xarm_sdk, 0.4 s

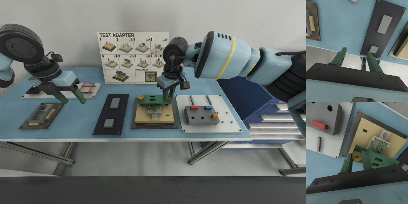R 524 -73 953, 0 0 -100, -58 81 0, 27. L 455 314 1002, 0 0 -100, 1 -100 0, 62. Base. Head 0 50. Camera 190 0 1308, 64 0 -77, 0 -100 0
right.set_servo_cartesian([523.7, -73.3, 953.1, 179.9, -0.2, -144.5])
right.set_gripper_position(209)
left.set_servo_cartesian([454.9, 314.3, 1002.2, -179.7, 0.0, 0.5])
left.set_gripper_position(478)
base.move(0.0, 0.0, 0.0)
head.move(0.0, 50.0)

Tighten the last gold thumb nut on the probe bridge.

right.set_servo_cartesian([523.7, -73.3, 953.1, 179.9, -0.2, -186.0])
right.set_gripper_position(0)
left.set_servo_cartesian([455.0, 314.1, 1002.4, -179.8, -0.1, 0.5])
base.move(-0.1, -0.2, 0.0)
head.move(0.1, 49.9)
